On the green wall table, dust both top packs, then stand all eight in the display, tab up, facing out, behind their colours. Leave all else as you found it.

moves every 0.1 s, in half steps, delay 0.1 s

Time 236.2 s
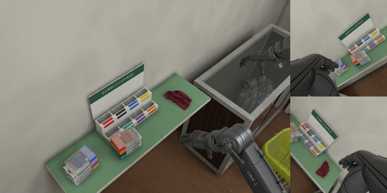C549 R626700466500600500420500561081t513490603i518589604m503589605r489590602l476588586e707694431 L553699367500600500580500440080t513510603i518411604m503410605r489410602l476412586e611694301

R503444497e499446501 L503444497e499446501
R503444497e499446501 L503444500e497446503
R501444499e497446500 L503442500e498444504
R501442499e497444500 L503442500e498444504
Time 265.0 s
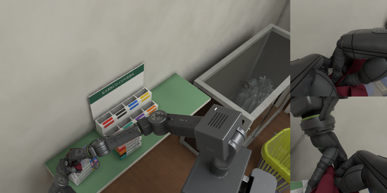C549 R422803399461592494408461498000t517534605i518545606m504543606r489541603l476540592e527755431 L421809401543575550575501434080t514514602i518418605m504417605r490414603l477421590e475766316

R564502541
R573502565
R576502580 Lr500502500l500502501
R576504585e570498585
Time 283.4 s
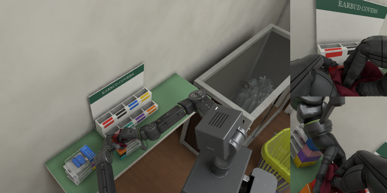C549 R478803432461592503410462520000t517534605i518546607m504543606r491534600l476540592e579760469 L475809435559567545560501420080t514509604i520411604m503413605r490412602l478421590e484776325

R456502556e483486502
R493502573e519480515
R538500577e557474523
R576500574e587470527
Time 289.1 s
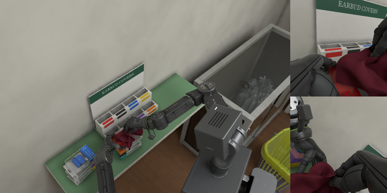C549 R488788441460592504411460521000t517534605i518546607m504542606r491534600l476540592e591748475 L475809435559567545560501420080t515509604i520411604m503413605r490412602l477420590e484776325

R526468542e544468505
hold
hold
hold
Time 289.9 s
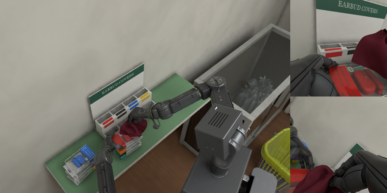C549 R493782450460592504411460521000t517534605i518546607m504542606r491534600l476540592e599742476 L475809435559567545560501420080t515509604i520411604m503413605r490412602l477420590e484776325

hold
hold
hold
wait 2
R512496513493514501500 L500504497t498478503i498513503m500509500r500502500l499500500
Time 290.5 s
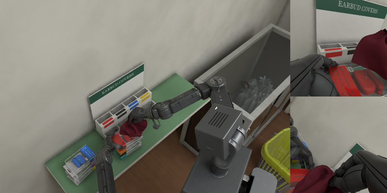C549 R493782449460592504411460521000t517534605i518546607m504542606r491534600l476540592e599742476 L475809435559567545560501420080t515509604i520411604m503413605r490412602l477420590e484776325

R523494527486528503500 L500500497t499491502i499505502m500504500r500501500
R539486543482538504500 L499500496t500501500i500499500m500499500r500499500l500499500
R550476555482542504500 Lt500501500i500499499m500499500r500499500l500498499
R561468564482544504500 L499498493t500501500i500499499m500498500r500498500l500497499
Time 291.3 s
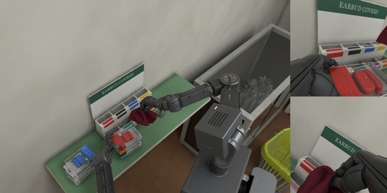C549 R508775467459591503428465561000t517534605i518546607m504543606r491534600l476540592e613735474 L473806434559567545560500420080t516514602i520407601m503408604r489407601l477416588e483775324

R587468597486546497500 L494426494483502519500t498505497i498497498m500497498r500497498l500493496
R590474600486544497500 L514432512475502529500t498505497i499493496m500494496r500493495l500492494
R590480602487544495500 L531440526472502535500t499502499i499500500m500501500r501500500l500499499
R591490604486544494500 L539450535471502536500t499502498i500495497m500495497r500495496l500496497
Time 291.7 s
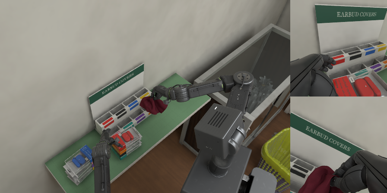C549 R522770483461592505446472580000t517534605i518546607m504543606r491534600l476540592e626727470 L473795434551577537560499420080t513520599i518400597m503401600r489401597l477406581e478768324

R590498605487544493500 L542460538472502538500i500500499m500499499r500499500l499497497
R588508604487544493500e533484480 L539474535474502536500i500501500
R587516602489544494500e522492485 L533492526475504538500t500498501i500504503m500502502r500502502l499500500
R584526602490544493500e512498492 L525514518478504532500t500495502i500502501m500501500r500502501
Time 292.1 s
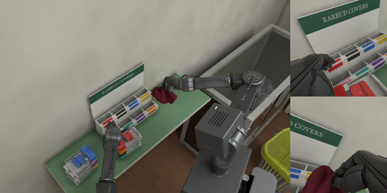C549 R537771501466594507467481592000t516534605i518546607m504543606r491534600l476540592e634721465 L479790440534591524559499419080t513521597i518399597m503400599r490399596l477404580e476760334

R581534599489544491500e500504500 L517530509482502525500t500499501i500500501m500501501l500499499
R578546597489544488500 L507530502490502515500t500497501i500502501m500501500l500499499
R576554594489544488500 Lt500491503i500506502m500503501
R572566589489544488500 Lt500498500i500503501m500501500
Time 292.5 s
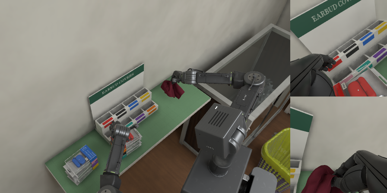C549 R551777518472596508490489599000t516534605i518546607m504543606r491534600l476540592e636721464 L481794442521597514558499418080t513518599i518401599m503401600r490401597l477405581e478758340

R567574585489544488500 Lt500503499i500499500
R562584576490546487500 Lm500498500
R555590569490546487500 Lm500499500
R545594556490546484500
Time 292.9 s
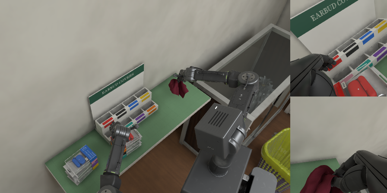C549 R562789532480598507515496599000t516534605i518546607m504543606r491534600l476540592e631724467 L481795442521597514557500418080t513518599i518402599m503401600r490401597l477405581e478758340

R534594545489544486500
R521602527490538487500
R510608513493530490500
R503616503497520491500
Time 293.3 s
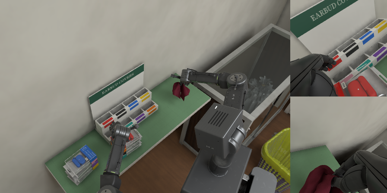C549 R568806540488599504538501593000t516534605i518546607m504543606r491534600l476540592e622731472 L481795442521597514557500418080t513519599i518402599m503401600r490401597l477405581e478758340

R500620497
R500612494
R500594494
R500560494
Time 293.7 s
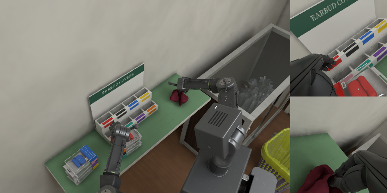C549 R569825541492600504544500590000t516534605i518546607m504543606r491534600l476540592e613741474 L481795442521597514557500418080t513519599i518402599m503401600r490401597l477405581e478758340

R500530494
hold
hold
hold
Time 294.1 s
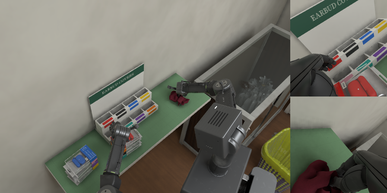C549 R569830540492600504544500590000t516534605i518546607m504543606r491534600l476540592e609745474 L481795441521597514557500418080t513519599i518402599m503401600r490401597l477405581e478758340

L501498499
R500498497
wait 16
L503530497501498501500
L506560497
L507572499500496500500e517528503
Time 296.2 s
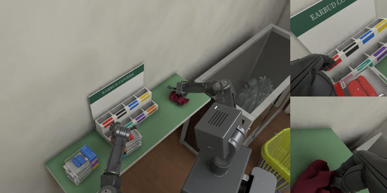C549 R569830540492600504544500590000t516534605i518546607m504543606r491534600l476540592e609745474 L481797442520597514558500418080t513519599i518402599m503401600r490401597l477405581e478758340

L506562497
L504546499
L504534496501498501500t500496502i500504503m500502502r500503502l500507505
L503520497t500494503i500506504m500504503r500505503l500510507
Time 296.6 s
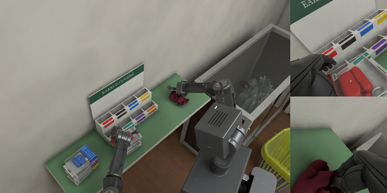C549 R569830540492600504544500590000t516534605i518546607m504543606r491534600l476540592e609745474 L482807442520597514559500419080t513519599i518402599m503401600r490401597l477405581e481763340

L503510497i500508504m500505503
Li500510504m500505503r500505503
Lt500503499m500505503r500505503l500499500
Lt500503498m500505502r500505502
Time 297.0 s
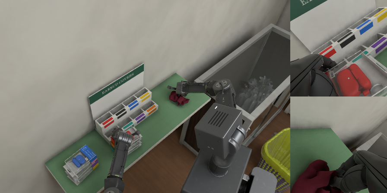C549 R569830540492600504544500590000t516534605i518546607m504543606r491534600l476540592e609745474 L482809442520597515559501420080t513515601i518411604m503407604r490407600l477414587e481764340

Li500498499m500506501r500505501
Lm500506500r500505500
Lm500505500r500506500
Li500498499m500506500r500505500
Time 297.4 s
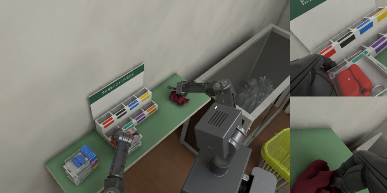C549 R568830540492600504544500590000t516534605i518546607m504543606r491534600l476540592e609745474 L482809442520597515559501420080t513518599i518411604m503414605r490413602l477414586e482764340

Lm500506500r500506500
Lm500506500r500506500
Li500499499m500506500r500506500
Lt500498501m500501500r499500500l499501500
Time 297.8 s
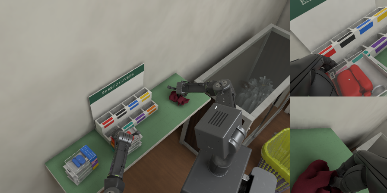C549 R569830540492600504544500590000t516534605i518546607m504543606r491534600l476540592e609745474 L482809442520597515559500420080t513519599i518409603m503420605r490420602l477414586e482764340

Lt500493503i500501500r500498500
Lt499488504i500504501m500501500l499501501
Li500505502m500503501l500501501
L500500497t497493502m500506500r500502500l500502501
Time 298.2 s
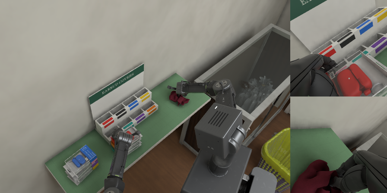C549 R569830540492600504544500590000t516534605i518546607m504543606r491534600l476540592e609745474 L482809442520597515559500420080t515513601i518411603m503418605r490418602l477415587e482764340

Ll500501501
L503502497t496496501m501508500r500504501
L504502499t495496501m501508500l500501501
Ll500501500
hold
L503504497t495496500l500502501
hold
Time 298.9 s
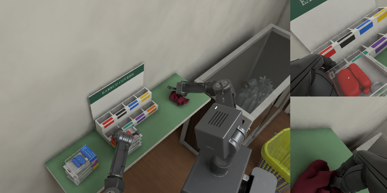C549 R568830540492600504544500590000t516534605i518546607m504543606r491534600l476540592e609745474 L482809442520597515560500420080t514513602i518414604m503418605r489418602l477415587e482764341

hold
hold
hold
R502498496t503540473i496471485 L501500499
R503496494t501530483i498481491m500496496r498508503l498506502 L501498499t496491502i499503501m501509500l500502501
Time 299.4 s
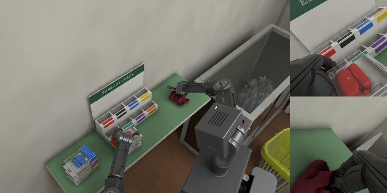C549 R569830540492600504544500590000t516534605i518546607m504543606r491534600l476540592e609745474 L482809442519597515560501420080t513513601i518414604m503418605r489419602l477415588e482764340

R504496496t497498500i500507501m499518501r497529506l495522503 L501494499t496485503i499507502m501511500r501504500l500503501
R504494496t496468501i500531501m499532501r498543503l499538498 L501490499t496484503
R503494497t496459500i500536499m500534500r500539500l502533496 L501478499r501505500
R502492496t498462498i499530497l503520495 L501464499m501512500l500504502
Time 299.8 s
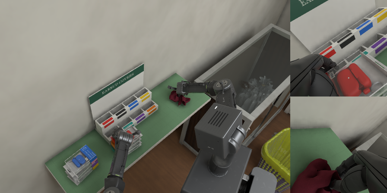C549 R569830540492600504544500590029t514522607i518562608m503564608r488566605l472568594e610745474 L482809442519597515560500420080t513512602i517415605m503418605r490419602l477416588e482764341

R500492497t500482497i499514497m500513498r501511497l503508497 L500446497508494503500
R500488497l501506497 L500434497517486506500t494486502
R500464497t500499500 L496432496525478509500
R499434496500498503500t500501500l500503499 L492434497531474509500e495508480
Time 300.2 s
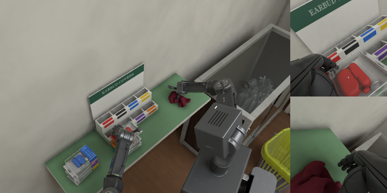C549 R569829540492600504544500590076t513495604i517583605m503583606r489583602l476581589e610744474 L482800443517596521563506423080t514512602i517415605m503418605r490419602l477417588e480763340

R493404493498494510500i500499500l500502499 L486440500535474511500e498512480
R482388484495488518500t500503500i500497500m500498500r500498500l500499500 L482444501538474511500
R460390467492482524500t500505501m500499500l500499500 L477450502538474511500t493487501i501507501r500506501l500502501
R439400451489480527500t500511502i500495501m500497500r500496500l500497501 L472454502538474511500
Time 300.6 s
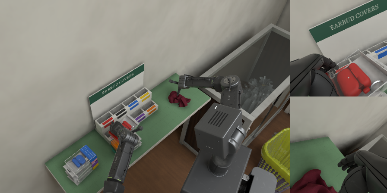C549 R567814539486599503540503592072t513497604i517581605m503582606r489583602l477581589e616737473 L479790444507591541573524436080t514512602i517415605m503418605r490418602l477417588e479764336

R421412437489482527500t500503500i500497500m500496500 L470458504538474511500
R411422430489482527500t500504500m500499500r500495500l500497502 L467464504538474511500
R407430426491484525500t500495499i500501500m500499500 L466464505538474511500
R404436426490484524500t500501500i500496500m500496500r500495500l500496502 L464466506539476512500
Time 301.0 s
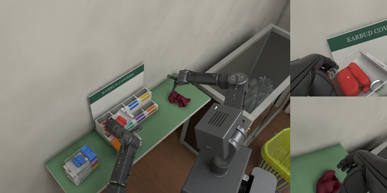C549 R554800529472596495529513595063t513503605i517578606m503580606r489578602l476579590e622731472 L474783445494580559579540454080t513510602i517415605m503417606r489418602l477416588e482769334

R403438424490486524500t500502500 L463466505539476512500
R400440424488486522500t500502500i500497500m500495500 L463464505541476511500e527526508
R400440424490486521500t500502500i500499500 L462460503541476511500
R398440423490488521500t500502500i500499500 L462458503541478511500
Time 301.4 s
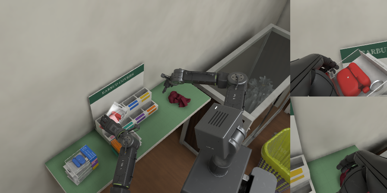C549 R537790517460591488519522596059t513504605i517574606m503575606r489574602l477576592e621731472 L467777447481565574581553475080t513511602i518415605m503417606r489418602l477416588e486775334

R398442423490488521500t500510500i500494500m500498500 L465456503541480511500
R398442423490488521500t500501500i500499500m500499500e453510514 L467456504538482511500
R400442424490486521500t500505500i500498500m500497500e447506514 L477468502527486508500t495488502i501507502m501514500
R400442424490486521500t500496500i500503500m500500499e443508513 L489480500515492505500
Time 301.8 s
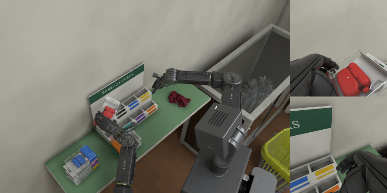C549 R520780505451585480510529595051t513509605i517571606m503573606r489574602l477575592e615733474 L460769449469546583580560497080t512511602i518415605m503417606r489418602l477416588e490778336

R400442424488486522500m500501500
R401442423488488522500 Lt497488502m500513499
R403440424487488524500t500498499m500501500
R403440424487486524500
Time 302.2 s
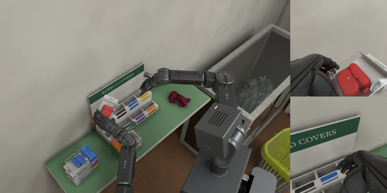C549 R503771493443577471499535594055t513506605i517574606m503574605r489574602l477575592e605734476 L459768449466542584579561501080t512512602i518415605m503418606r489418602l477416588e491778338

R404440426487486527500
R404440426485484528500
R405440427484484529500e436504500
R411442430482484531500
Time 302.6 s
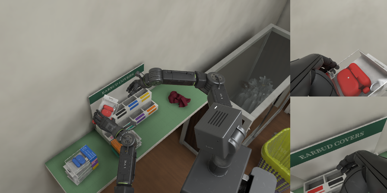C549 R486761481436565460486541590056t513505604i517574606m503574605r489574602l477575592e594736477 L459768449466542584579561501080t513512602i518415605m503418606r489418602l477416588e492778338

R424448440482484531500
R437458452482486528500
R461472468488490520500 Lt497488502i500508502
hold
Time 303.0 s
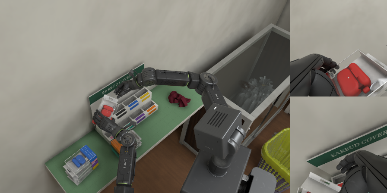C549 R473752471431550448471547584056t513505604i517574606m503574605r489574602l477575592e585737477 L459768449466542584579561501080t513512602i518415605m503417606r489418602l477416588e491779338

hold
hold
hold
R489512480504500496500
R477526464507500493500t500504500i500499499m500497500r500497500l500497500
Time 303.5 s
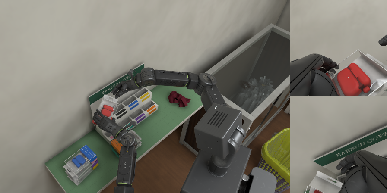C549 R472751470430547446469547582056t513505604i517574606m503574605r489574602l477575592e584738477 L459768449466542584579561501080t514512602i518414605m503417606r489418602l477416588e491779338

R471534456509500492500t500506500i500497499m500495500r500494500l500495500
R473530460509500492500t500506500i500496500m500495500
R481524471t500505500i500494500m500495500r500495500l500496500
R488516479504500496500t500504500i500494500m500495500r500495500l500495500
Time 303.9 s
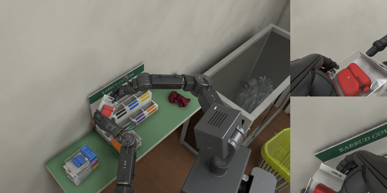C549 R468756465432552448470545584048t513510604i517571605m503570605r489569602l477571592e578739476 L459768449466542584579561501080t514512602i518414605m503417606r489418602l477416588e491779338

R495510486t500504500m500495500r500495500l500495500
R497504491t500504500i500495500m500495500r500495500l500495500
Rt500504500i500495500m500495500r500496500l500495500
Rt500504500m500495500r500495500l500495500
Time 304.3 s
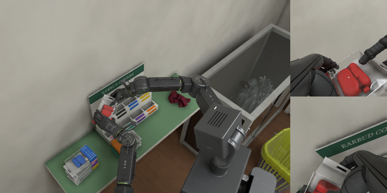C549 R466759463433554449471544585038t513514604i517565605m503564605r489564602l477565592e576740475 L459768449466542584579561501080t514512602i518414605m503417606r489418602l477416588e491779338

Rt500504500i500496500m500495500r500496500l500495500 Lt495487502i500509502r501505501l500501501
Rt500501500i500496500m500495500r500496500l500495500
Rt500499500i500496500m500495500r500496500l501500500
Ri501496500m500500499r500496500l500501500
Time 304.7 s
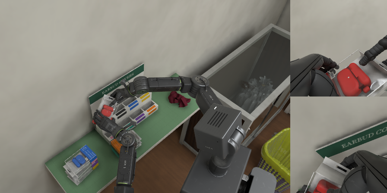C549 R466759463433554449471544585030t513516605i517559605m503559605r489559602l476560592e576740475 L459768449466542584579561501080t514512602i518414605m503417606r489418603l477416588e491779338

Ri501496500m500501500r500501500
Ri500496500
R503498494t500506499i500499500m500499500r500499500 L500500497t497493501i500505501m501507500r500502500
R504496493t501515497i499495498m500496499r500499500l500499500 Lt499500500i500501500m500501500r500501500l500499500
R507494493t501522495i499490497m500494498r500498500 Lt500501500i500499500m500499500r500499500
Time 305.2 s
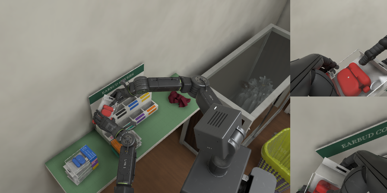C549 R466759462433554449471544585030t513515604i518556606m503558605r489558602l477561592e576740475 L459768449466542584579561501080t513512602i518414605m503417606r490418603l477417588e491779338

R507494493t502523494i499488496m500494498r501497499 L502500496t500502500i500498500m500498500r500498500l500498499
Ri500487496m500493498r501496499l500499500 L509492480t500501500i500498500m500498500r500497500l500498499
R504496493m500492498 L518480455i500498500m500497500r500497500l500498499
R499498496510496499500l500499500 L524472438493504498500t499506497i500493496m500491497r500490497l500494496e476498449
